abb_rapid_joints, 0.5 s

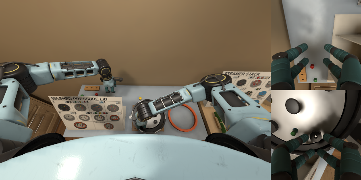R joints 66 24 -117 120 50 -68 -82, 236 -27 91, -2 8 -100, -98 -19 0, 29, tips 18 -22 130, 19 22 131, -19 10 127, -19 -10 127. L joints 81 42 -107 98 79 -69 58, 460 171 156, 0 0 -100, -100 3 0, 34, tips 18 25 131, 19 -25 131, -19 -25 131, -19 25 131. Torso joints 908. Base. Head 0 60. Camera 120 1 731, 49 0 -87, 0 -100 0
T_ROB_R: MoveAbsJ [66.4,23.5,-117.1,120.1,50.3,-67.9,-82.4], vmax, fine, tool0;
T_ROB_R: g_MoveTo 28.6;
T_ROB_R: Set_thumb [18.1,-22.4,130.3];
T_ROB_R: Set_index [18.6,22.4,130.8];
T_ROB_R: Set_middle [-18.6,10.4,127.1];
T_ROB_R: Set_ring [-18.6,-10.3,127.0];
T_ROB_L: MoveAbsJ [80.9,41.5,-106.7,97.9,79.2,-68.8,57.7], vmax, fine, tool0;
T_ROB_L: g_MoveTo 34.1;
T_ROB_L: Set_thumb [18.3,25.3,130.9];
T_ROB_L: Set_index [18.6,-25.0,131.2];
T_ROB_L: Set_middle [-18.6,-24.5,130.8];
T_ROB_L: Set_ring [-18.6,24.7,130.9];
Set_torso [908.1];
Set_base [0.0,0.0,0.0];
Set_head [0.0,60.3];

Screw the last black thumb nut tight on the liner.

T_ROB_R: MoveAbsJ [79.6,15.6,-128.7,120.0,61.5,-58.6,-146.1], vmax, fine, tool0;
T_ROB_R: g_MoveTo 21.1;
T_ROB_R: Set_thumb [18.1,-19.5,131.3];
T_ROB_R: Set_index [18.6,18.5,131.8];
T_ROB_R: Set_middle [-18.6,16.8,131.6];
T_ROB_R: Set_ring [-18.6,-16.7,131.5];
T_ROB_L: MoveAbsJ [80.9,41.6,-106.6,97.9,79.2,-68.8,57.8], vmax, fine, tool0;
T_ROB_L: g_MoveTo 33.9;
T_ROB_L: Set_thumb [18.3,26.0,131.0];
T_ROB_L: Set_index [18.6,-24.9,131.3];
T_ROB_L: Set_middle [-18.6,-24.2,131.2];
T_ROB_L: Set_ring [-18.6,24.5,131.0];
Set_base [0.2,0.2,0.0];
